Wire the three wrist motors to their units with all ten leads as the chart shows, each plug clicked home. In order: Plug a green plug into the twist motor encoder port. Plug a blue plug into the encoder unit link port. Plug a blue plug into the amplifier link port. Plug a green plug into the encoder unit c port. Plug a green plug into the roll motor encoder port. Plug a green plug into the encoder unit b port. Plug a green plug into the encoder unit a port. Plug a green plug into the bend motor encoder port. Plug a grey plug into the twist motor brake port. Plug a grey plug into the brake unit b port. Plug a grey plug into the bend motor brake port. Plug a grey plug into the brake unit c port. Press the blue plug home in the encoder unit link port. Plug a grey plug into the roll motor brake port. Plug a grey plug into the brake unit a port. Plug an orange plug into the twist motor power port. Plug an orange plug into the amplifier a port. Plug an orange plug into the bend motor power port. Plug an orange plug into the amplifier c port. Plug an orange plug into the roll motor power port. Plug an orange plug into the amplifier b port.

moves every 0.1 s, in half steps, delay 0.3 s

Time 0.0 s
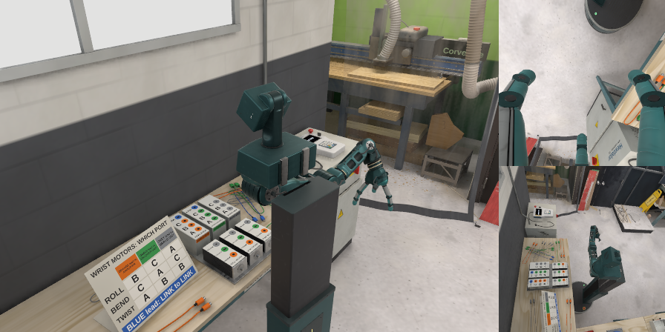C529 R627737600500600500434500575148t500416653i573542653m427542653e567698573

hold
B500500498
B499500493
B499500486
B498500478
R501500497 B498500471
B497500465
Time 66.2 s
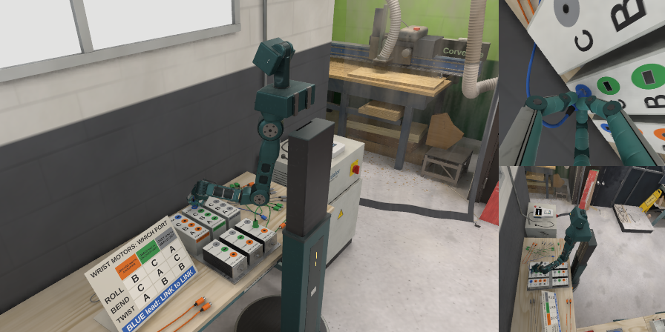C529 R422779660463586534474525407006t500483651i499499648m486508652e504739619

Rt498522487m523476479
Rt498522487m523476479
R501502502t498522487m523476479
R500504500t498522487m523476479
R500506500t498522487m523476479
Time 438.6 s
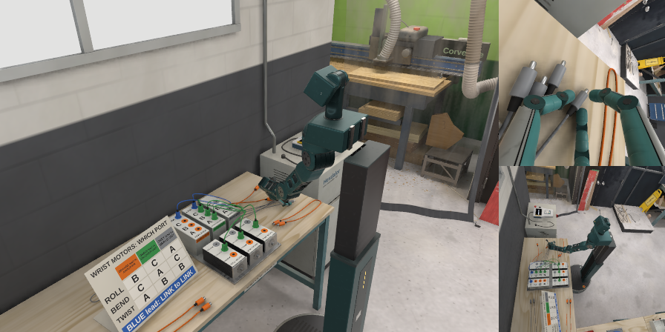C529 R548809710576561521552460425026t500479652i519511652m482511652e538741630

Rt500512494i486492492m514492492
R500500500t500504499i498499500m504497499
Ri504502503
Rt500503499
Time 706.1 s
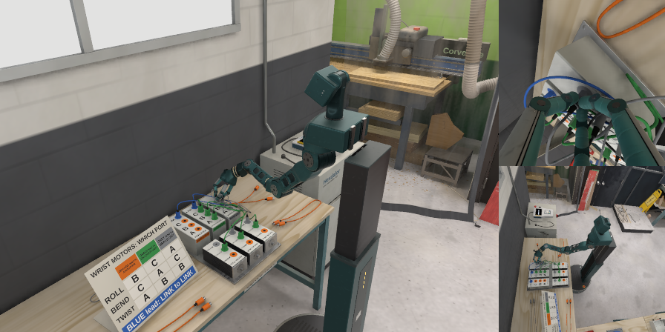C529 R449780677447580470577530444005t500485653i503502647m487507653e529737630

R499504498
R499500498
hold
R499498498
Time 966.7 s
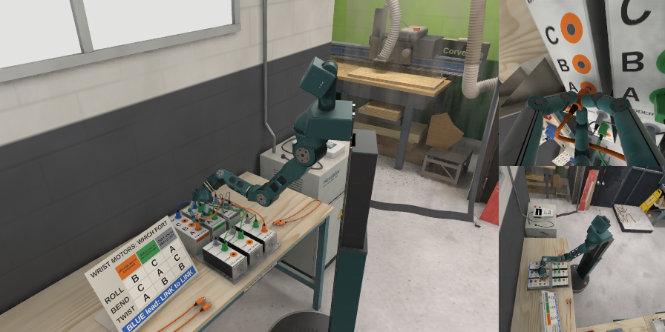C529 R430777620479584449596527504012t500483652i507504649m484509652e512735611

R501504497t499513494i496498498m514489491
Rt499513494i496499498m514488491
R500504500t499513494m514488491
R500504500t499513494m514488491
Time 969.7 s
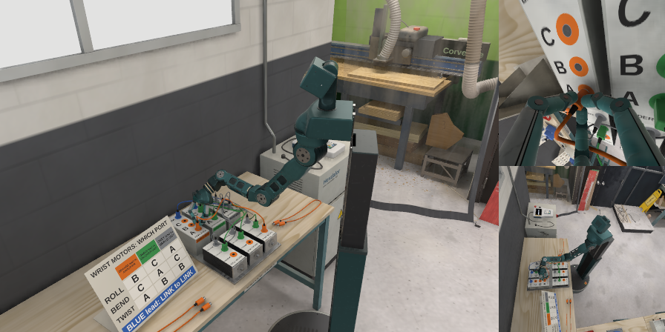C529 R430779621479584449596527504011t500484652i507504648m485509652e512735611

Rt499518491i493497497m519483487
R498514496t499518491i494497497m519483487
R498516496t499518491i494497497m519483487
R500516496t499518491i494497497m519483487
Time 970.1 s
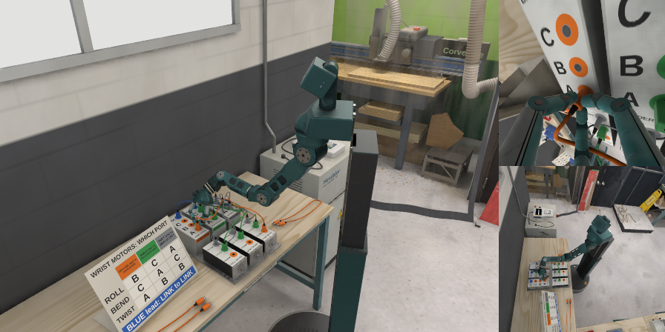C529 R430779621479583449596527504011t500484652i507504648m485509651e512735611

R500514496t499518490i494497497m519483487
R500514496t499518490i494498497m519483486
Rt499518490i494498497m519483486
Rt499518490i494498497m519483486
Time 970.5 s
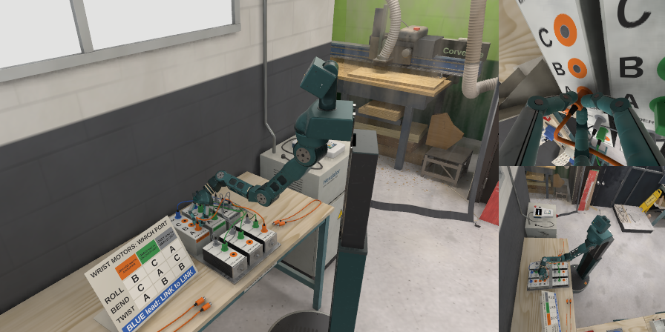C529 R430780621479584449596527504011t500484652i507504648m485509652e512735611

Rt499518490i495498497m519483486
Rt499518491i495498498m519483487
Rt499518491i495498498m519483487
Rt499518490i495498498m519483486
Rt499518490i495498498m519483486
Rt499518490i495498498m519483486
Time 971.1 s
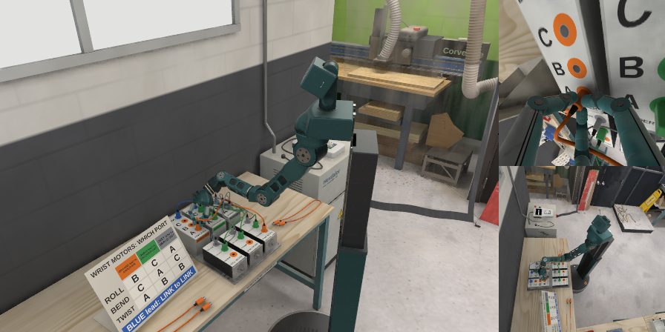C529 R430780620479583449596527504011t500484652i507504648m485509651e512735611

Rt499518490i495498498m519483486
R498510496t499518490i495498498m519482486
R499508498t499518490i495498498m519482486
R499506498t499518490i495499498m519482486
Rt499518490i495499498m519482486
R499504498t499518490i496499498m519482486
R501502497t499518490i496499498m519482486
R499500498t499518490i496499498m519482486
R500498500t499518490i496499498m519482486
Rt499518490i496499498m519482486
R500496500t499514493i501502501m513485490
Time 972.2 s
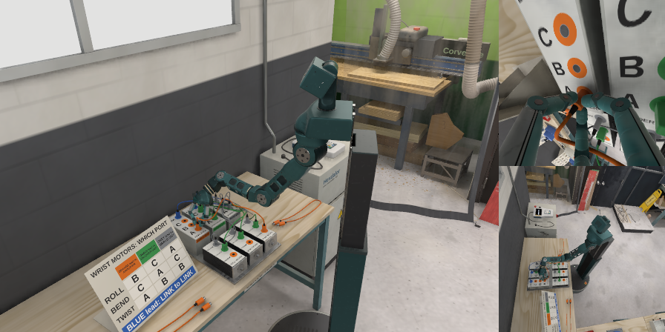C529 R430780620479584449596527504011t500484652i507504648m485509651e512735610

Rt499513494i502502502m513486491
Rt499514493i500502501m514485490
Rt499516492i490494494m518484488
Rt499519490i487493491m520483486
Rt499519490i492495494m520482485
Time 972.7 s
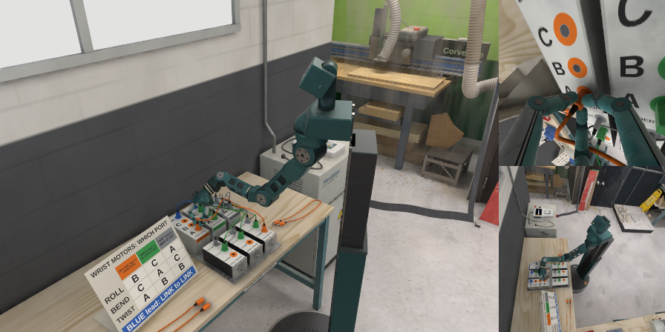C529 R430780620479584449596527504013t500484652i508505649m484509652e512735610

Rt499518490m519482486
Rt499518491i493496496m518482487
Rt499518491m518482487
Rt499518491m519482487
Rt499518491m519482486
Rt499518491m519482486
R502494499t499518490m518482486
Rt499518490m518482486
Rt499518490m519482486
Rt499518490m519482486
R502494499t499518490i494497496m519482486
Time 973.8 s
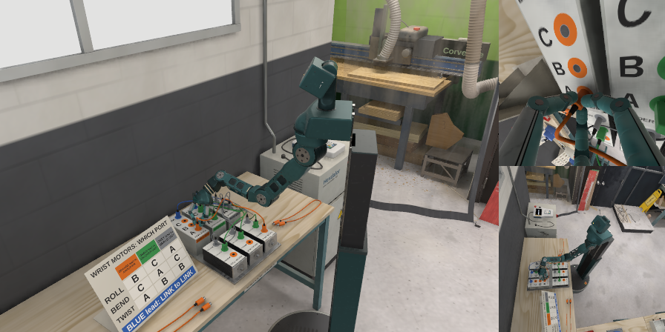C529 R430780620479584450596527504011t500484652i507504648m484509652e512735610

Rt499518490m519482486
Rt499518490m518482486
Rt499518490m518482486
Rt499518490m518482486
Rt499518490i494497497m519482486
Rt499518490i494497497m519482486
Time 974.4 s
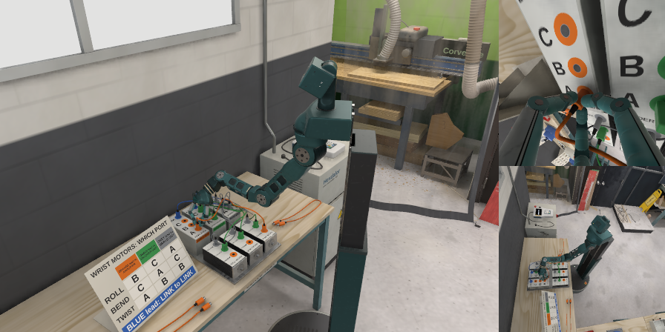C529 R430780620479584450596526505011t500484652i507504648m484509652e512735610

Rt499518490i494497497m518482486
Rt499518490i494497497m518482486
R502496499t499518490i494497497m518481486
R502500499t499515492i496498497m516487489
Rt500506497i498499499m506494496
Rt500499500i501500500m499500500
Rt500499500i501501500
Rt500499500i502501501m499501500
Rt500498500i503502501m499501500
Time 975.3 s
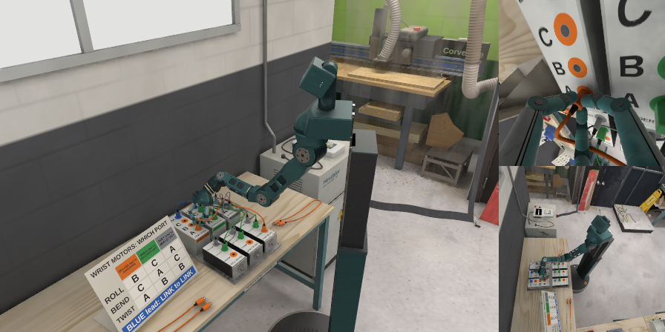C529 R430780620479584450596527504012t500483652i507504648m484509652e512735610

hold
Rt500499499
Rm499501500
R501496502t500499500i502501500
R501492502m500500499
R501488502t500499500
R501488502t500499500i505503501m499500500
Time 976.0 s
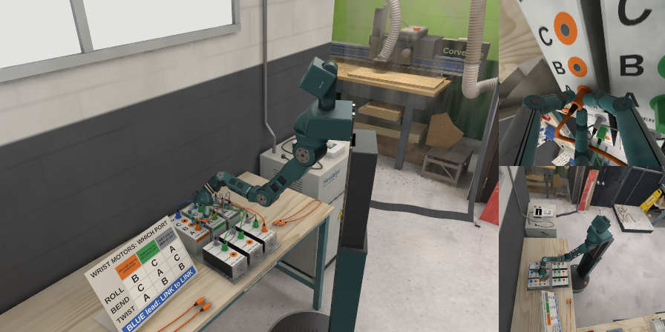C529 R431780620479584449596527504019t500480652i510506649m482511652e512735610

R501490502t500499500i506504503
R501490502t500497500i507504503m498501501
R502482506i506503502
R505470511
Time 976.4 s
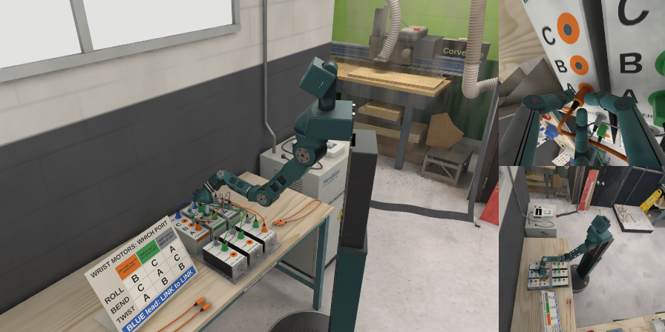C529 R431778621479584449596527504021t500478652i512507649m481511652e512735611

R506462515m499501500
R506462515
R506464515
R508464514
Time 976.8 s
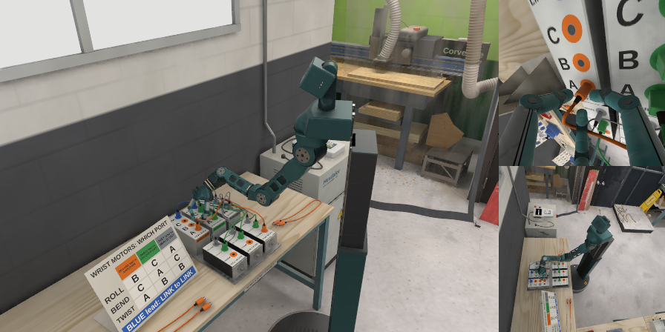C529 R431774622479584449596527504030t500476652i520511652m480512652e512735611

R506462515i501500500
R504462514
R504464516
R506464515
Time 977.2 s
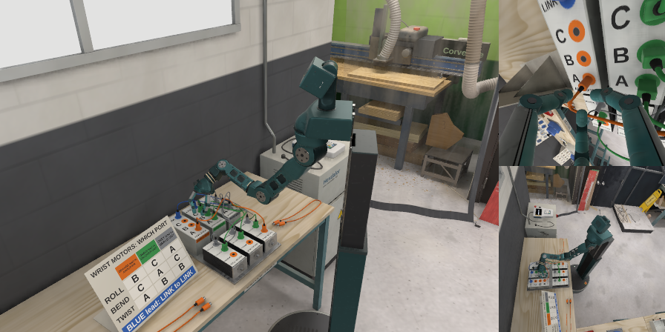C529 R433766625479584449596527504031t500476652i520512652m479512652e512733613

R506462515
R504464514
R504464514
R505464513
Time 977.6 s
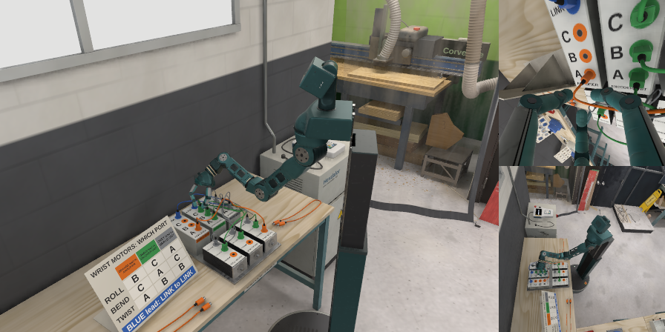C529 R434758628479584449596527504032t500476652i521512652m479512652e511731616

R504476509
hold
R500498500
hold
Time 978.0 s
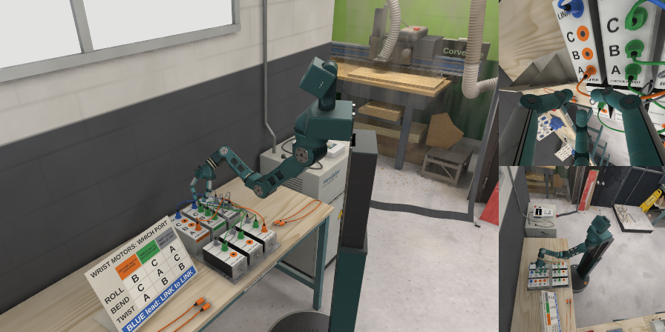C529 R435750631479584449596527504032t500476652i521512652m479512652e510729619

hold
R499490498e500492500
R500476500e500476500
R500464500e500462500
R500464500e502462499
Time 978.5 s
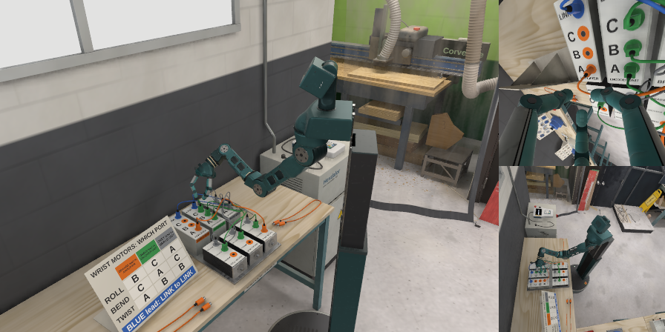C529 R435749632479584449596527504032t500476652i521512652m479512652e509728620

R500476500
hold
hold
hold
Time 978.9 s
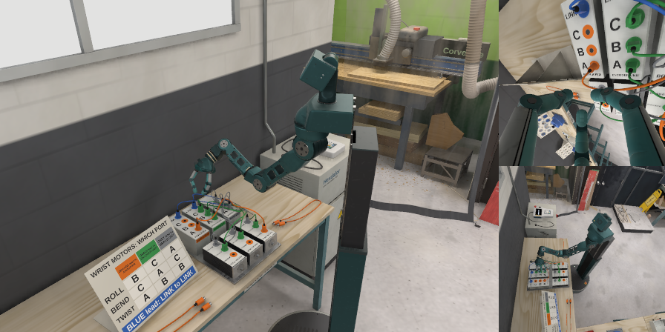C529 R435742632479584449596527504032t500476652i521512652m479512652e509722620

hold
hold
B497500500
B485500500
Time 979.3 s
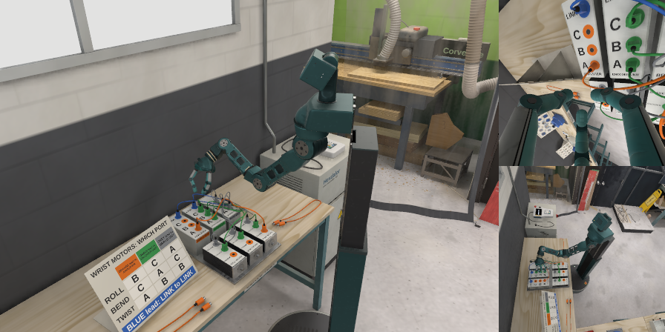C529 R435741632479584449596527504032t500476652i521512652m479512652e509721620

B469500500
B456500501
B450500501
B452500501
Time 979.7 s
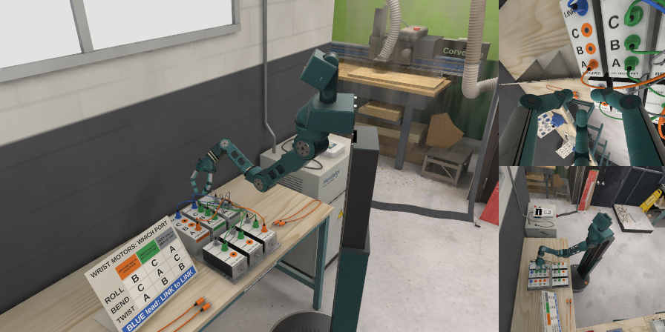C529 R437742631480584449596526504032t500476652i521512652m479512652e511721619

B461500500
B477500500
hold
hold
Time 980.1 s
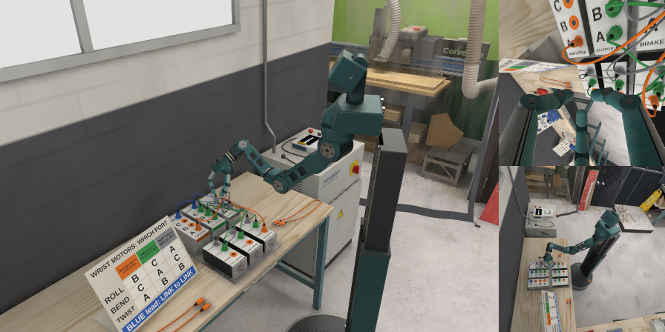C529 R459740626479584449596527505032t500476652i521512652m479512652e530721615

hold
hold
R509494496
hold
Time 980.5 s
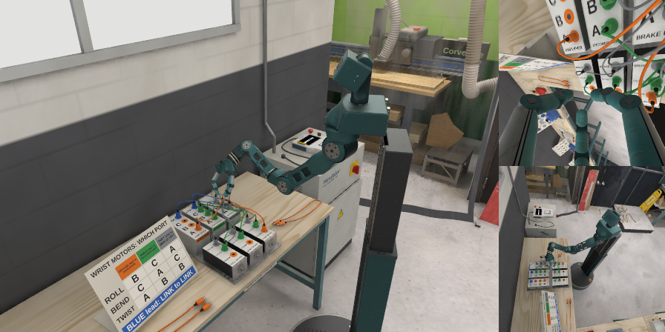C529 R461742625479584449596527504032t500476652i521512652m479512652e536721613

hold
hold
hold
hold
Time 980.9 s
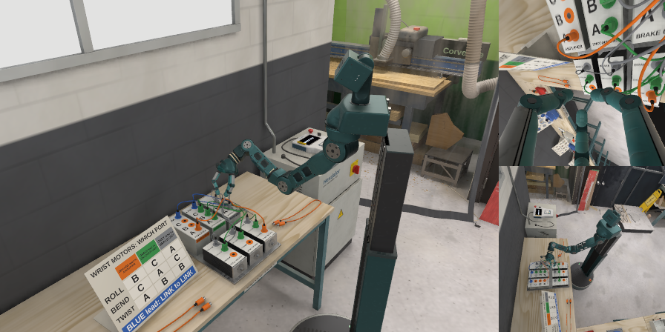C529 R462741625479584449596527505032t500476652i521512652m479512652e536721613

R510504509505496502500t500502500i499499500m501499500
R520510522510490504500t500503499i496498499m504498499
R527522534515482505500t500501500i499499500m501499500
R531528543520478507500t500502499i497498499m503498499
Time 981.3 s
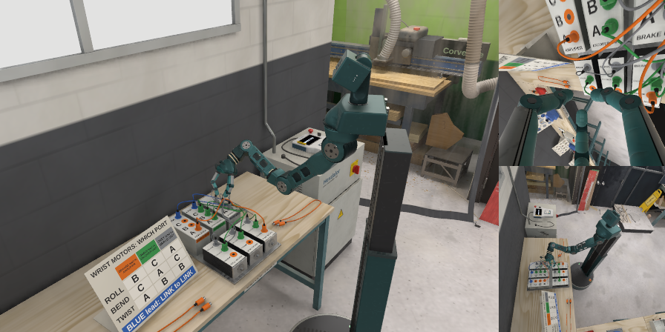C529 R461741625479584450596527505032t500476652i521512652m479512652e536721613

R533532547521476509500t500500501i501501501m499501501
R535532548521476509500
R536530546521476509500t500499501
R536530546519476509500
